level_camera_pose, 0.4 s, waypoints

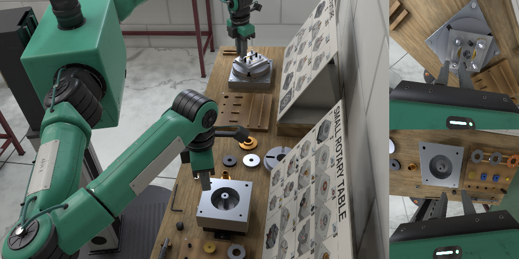R -59 703 601, 0 100 0, 7 0 -100, 30. L 82 792 1284, 0 100 0, 51 0 -86, 20. Base. Camera 906, -8 67 74, 99 12 0
R485676400500600500507500400030 L521698571500600500551500414020 B500500500

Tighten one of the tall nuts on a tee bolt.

R485676400501600500507500400030 L521698571500600500598500479020
